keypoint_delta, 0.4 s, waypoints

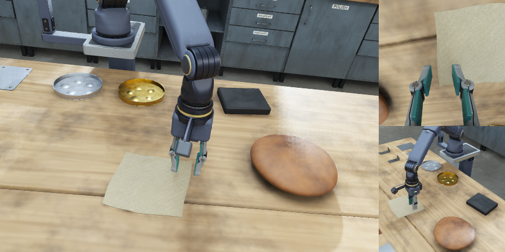R 41 443 465, 0 100 0, -99 0 14, 34. Camera 499, 6 59 80, 99 -11 0

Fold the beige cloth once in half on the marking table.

R499541489500500501499500500
